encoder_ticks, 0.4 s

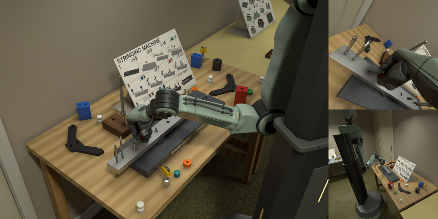R joints -80 -2 113 -35 -89 39, 270 399 111, 13 -13 -98, 86 51 5, 11, tips 21 39 149, 32 68 151, 8 70 150, -13 52 67. Torso joints 704. Base. Camera -610 602 895, 77 -25 -59, -30 -95 1
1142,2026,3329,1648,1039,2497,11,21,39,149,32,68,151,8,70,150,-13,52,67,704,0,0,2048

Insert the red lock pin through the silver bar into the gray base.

1143,2022,3321,1648,1049,2503,0,22,55,144,28,56,146,8,63,147,-13,52,67,704,0,0,2048
